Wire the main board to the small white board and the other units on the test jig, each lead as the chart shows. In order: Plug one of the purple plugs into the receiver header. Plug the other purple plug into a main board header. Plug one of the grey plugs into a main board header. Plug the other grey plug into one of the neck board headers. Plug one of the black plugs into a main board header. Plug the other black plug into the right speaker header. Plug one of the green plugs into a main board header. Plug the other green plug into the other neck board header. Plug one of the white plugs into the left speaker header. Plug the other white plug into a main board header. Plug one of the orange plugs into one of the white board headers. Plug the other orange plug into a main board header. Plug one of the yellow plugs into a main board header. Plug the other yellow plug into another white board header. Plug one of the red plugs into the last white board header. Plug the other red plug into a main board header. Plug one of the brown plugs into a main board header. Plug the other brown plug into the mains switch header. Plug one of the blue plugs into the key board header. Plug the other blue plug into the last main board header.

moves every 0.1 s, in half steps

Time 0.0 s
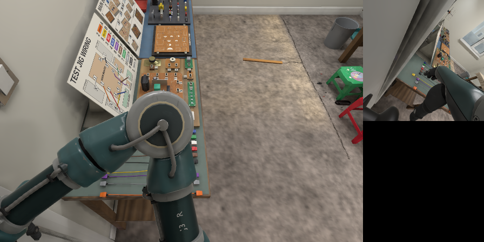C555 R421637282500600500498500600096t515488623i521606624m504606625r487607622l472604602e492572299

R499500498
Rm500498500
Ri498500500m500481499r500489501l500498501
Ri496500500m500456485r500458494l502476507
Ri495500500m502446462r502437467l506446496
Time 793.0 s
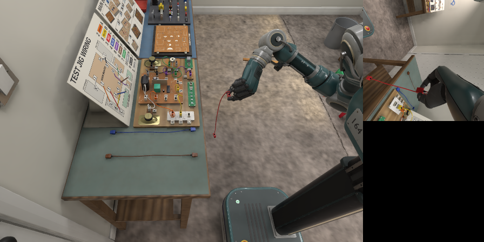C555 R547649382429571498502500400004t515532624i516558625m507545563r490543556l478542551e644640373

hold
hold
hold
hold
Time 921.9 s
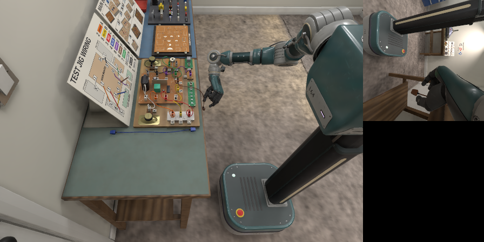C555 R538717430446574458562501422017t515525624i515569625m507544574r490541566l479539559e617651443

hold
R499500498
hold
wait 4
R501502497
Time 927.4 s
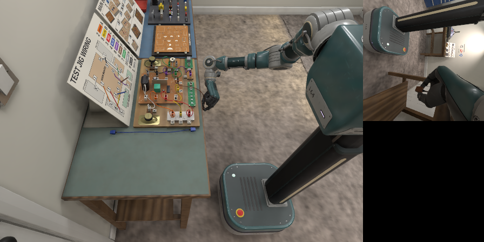C555 R534722427446572456565502424004t515534624i516559625m507545563r490542556l478541551e611654440

R513480502498502501500
R514474504498504501500
R515466503498506501500
R518458499499508503500
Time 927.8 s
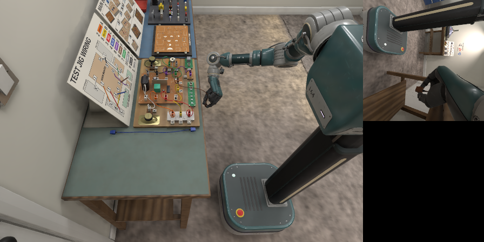C555 R537716427444571457562502422003t514534624i516559625m507545563r490543556l478542551e617652442

R516454500498510504500
R514454501497512502500e536492498
R512454500497512502500
R509454499495514503500
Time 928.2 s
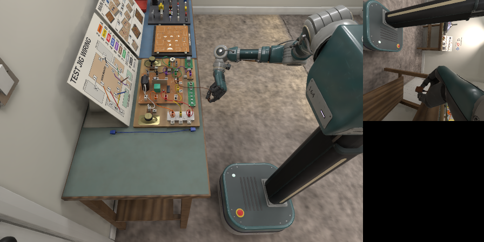C555 R539706428439569461555502416003t514534624i516559625m507545563r490543556l478542551e626650442

R509454499495514503500
R509454499497514502500
R504454500499514503500
R503454501498514501500
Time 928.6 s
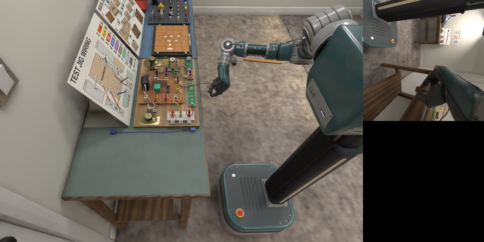C555 R540695429434567467545501411003t514534624i516559625m507545563r490543556l478542551e633647441

R499454503498514501500
R497454502498512501500e515498494
R495452503500512500500
R495452503500512500500
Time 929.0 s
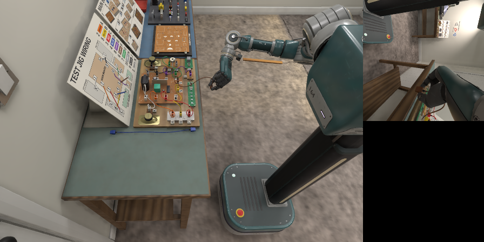C555 R540685430431567473536500407003t514534624i516559625m507545563r490543556l478542551e637646440

R493454504500512500500
R492456507500514500500
R491458508500514500500
R489462509500512500500
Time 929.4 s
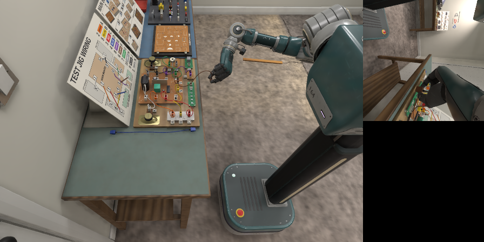C555 R538676432429567480527500404003t514534624i516559625m507545563r490543556l478542551e639644441

R486462512500512500500
R483464514500512500500
R478468517500510500500
R474470522500510500500
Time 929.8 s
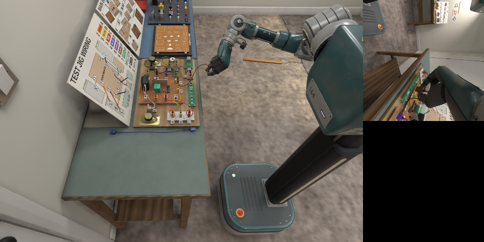C555 R533668436428568486518500402003t514534624i516559625m507545563r490543556l478542551e638643443

R473474525500512500500
R471476526500512500500
R472476528500510500500
R473478529501510502500
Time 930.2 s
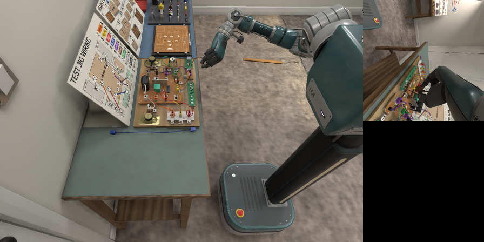C555 R527663443427568492510499401003t514534624i516559625m507545563r490543556l478542551e633641447

R474484531501508502500
R477490532501508502500
R480496533501508502500
R481500534501506502500e476502507
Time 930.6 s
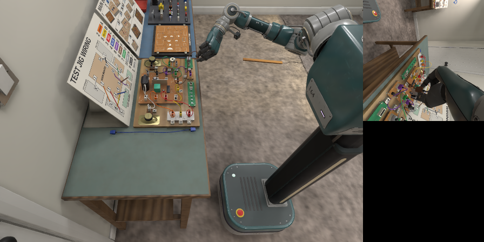C555 R522661451426567497504500400003t514534624i516559625m507545563r490543556l478542551e629640450

R482506536502504503500
R482512536502504503500
R483516535502504503500
R484518532502504503500
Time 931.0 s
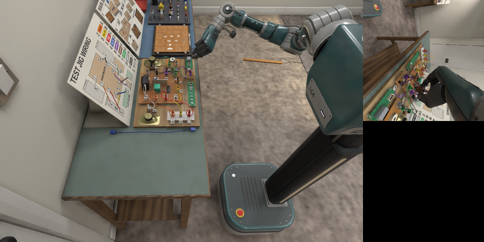C555 R518664459424565499502501400003t514534624i516559625m507545563r490543556l478542551e624641451

R487522530
R488524528501502502500
R491530524501502502500
R492536518
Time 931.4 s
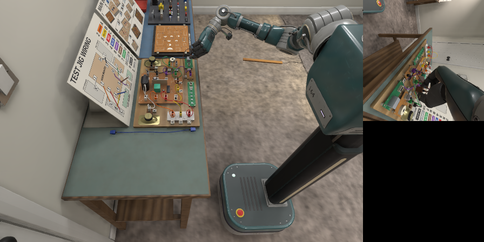C555 R515671465423564500500501400003t514534624i516559625m507545563r490543556l478542551e621641452

R495534515
R496530509
R498522504
R498516501
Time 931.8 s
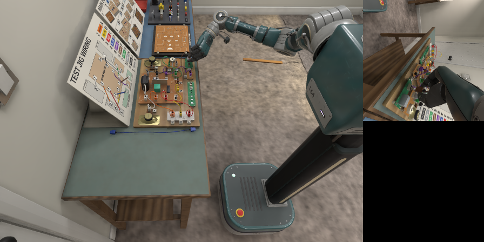C555 R514677468423564501500501400003t514534624i516559625m507545563r490543556l478542551e618643451

hold
hold
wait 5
R502500499
R502502499
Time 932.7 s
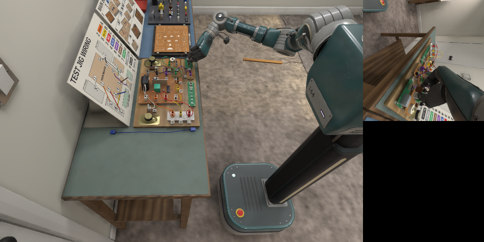C555 R514678468423564501500501400003t514534624i516559625m507545563r490543556l478542551e618643451

R501504497497500499500
R501504497
R501504497
R501504497497498499500
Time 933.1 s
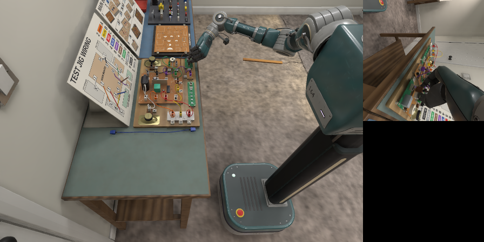C555 R514679468424564500500500400003t514534624i516559625m507545563r490543556l478542551e617643451

R501504497
R501504497
R501504497500500500500
R501502497497500499500
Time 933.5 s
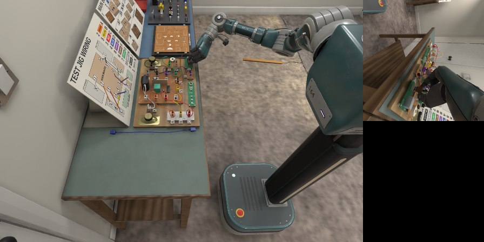C555 R514680467424565498501499400003t514534624i516559625m507545563r490543556l478542551e616643451

R501502497
hold
hold
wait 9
R502500499
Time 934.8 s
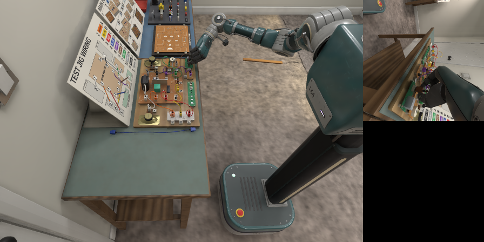C555 R514681467424565498501497400003t514534624i516559625m507545563r490543556l478542551e616643451

R501502497
R501502497
hold
hold
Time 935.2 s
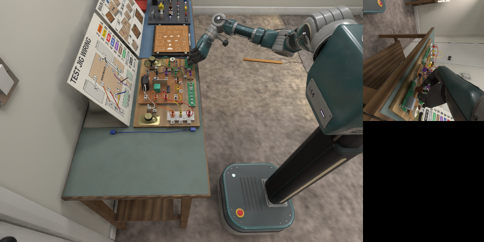C555 R514681467424565498501497400003t514534624i516559625m507545563r490543556l478542551e616643451

R502502496
R502504496
hold
R502502499t504514496
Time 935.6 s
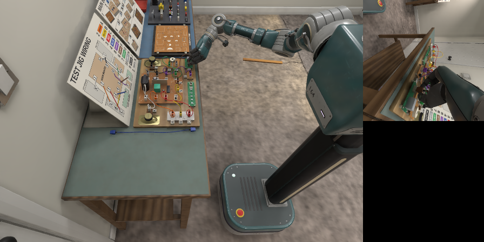C555 R514681467424565498501497400003t513534624i516559625m507545563r490543556l478542551e616644451

R502502499
R501502497
R502498499
hold
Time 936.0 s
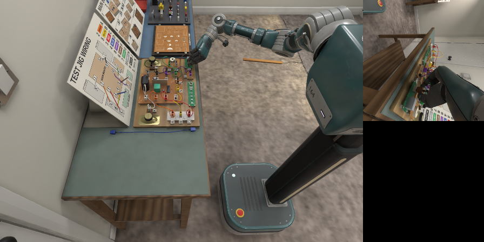C555 R514681467424565498501497400004t514534624i516559625m507545563r490543556l478542551e616644451

R501500497
R501500497
hold
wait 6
Rt504516495i503484495
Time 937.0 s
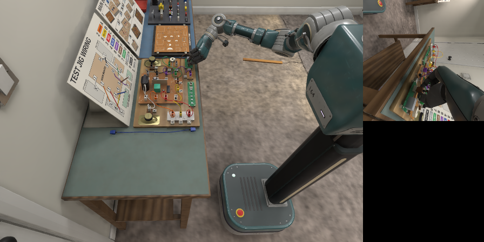C555 R514681467424565498501497400004t514533624i516559625m507545563r490543556l478542551e616644451

Rt504518494i503483494
hold
hold
hold
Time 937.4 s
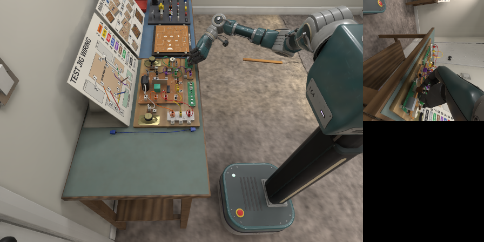C555 R514681467424565497501497400003t514534624i516559626m507545563r490543556l478542551e616644451

R501502497498502501500
R501502497496502500500
R502504499
R502504499497502499500
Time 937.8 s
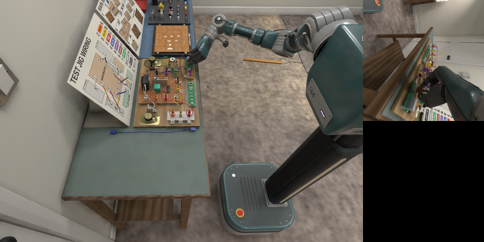C555 R514682467424565497500495400003t513534624i516559626m507545563r490543556l478542551e616644451

R502504499497502499500
R502506499496502500500
R499506498496502500500
R501506497
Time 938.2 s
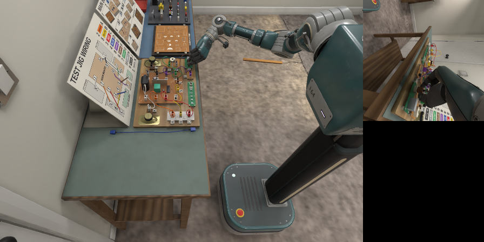C555 R514682467423564496499492400003t513534624i516559626m507545563r490543556l478542551e616645450

R501506497t506517494
R502508499499500498500
hold
R502508499497502499500
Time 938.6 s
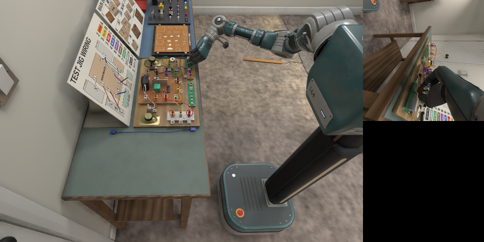C555 R514682467424564496499491400003t513534624i516559626m507545563r490543556l478542551e615645450

hold
R502510499
R503510498499500498500
R503510498
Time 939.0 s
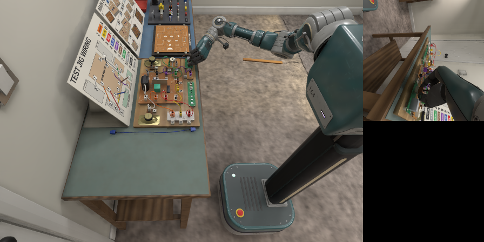C555 R514683467424564495498490401003t513534624i516559626m507545563r490543556l478542551e615645450

R502508499t508517494
R503508498499502498500
R503508498
hold
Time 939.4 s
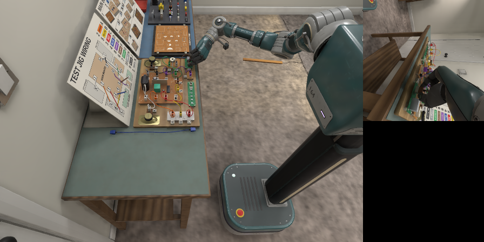C555 R514683468423564495497490401003t513534624i516559626m507545563r490543556l478542551e615645449

hold
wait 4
R503506498502498499500
R501504497504498500500
R501502497506498499500
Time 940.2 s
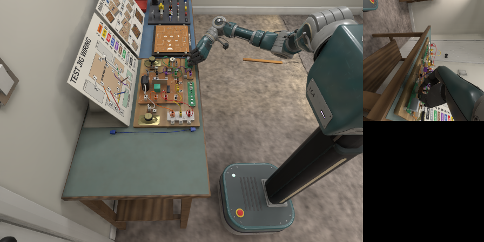C555 R514683468423564496498491400003t513534624i516559626m507545563r490543556l478542551e615645450

R503502498
R503500498504498500500
R502498499506498499500
R501498497506498499500
